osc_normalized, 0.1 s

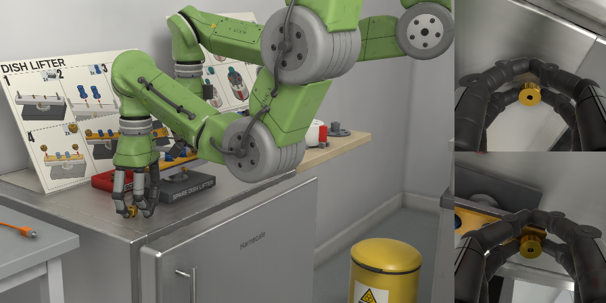R 526 -110 88, 0 0 -100, 23 -97 0, 0, tips 18 -4 146, 18 7 146, -18 18 146, -18 -18 146. L 480 120 18, 0 -1 -100, -25 97 -1, 0, tips 18 4 145, 18 -6 146, -18 -17 146, -18 17 146. Base. Camera -214 927 422, 51 -82 -27, -85 -53 1

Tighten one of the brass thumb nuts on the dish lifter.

[0.000, 0.000, 0.000, 0.000, 0.001, -0.078, 0.99, 0.000, 0.000, 0.000, 0.000, 0.000, 0.000, 0.000, 0.000, 0.000, 0.000, 0.000, 0.000, 0.000, 0.000, 0.000, 0.000, 0.000, 0.000, 1.00, 0.000, 0.000, 0.000, 0.000, 0.000, 0.000, 0.000, 0.000, 0.000, 0.000, 0.000, 0.000, 0.000, 0.000, 0.000]
